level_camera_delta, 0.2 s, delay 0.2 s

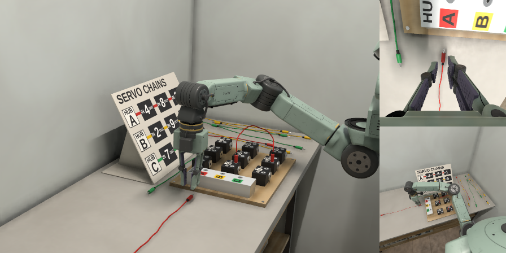R 18 541 1203, 0 100 0, 93 0 -35, 22. Base. Camera 604, 1 30 95, 100 -3 0

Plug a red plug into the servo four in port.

R499506498500505500500 B500500500
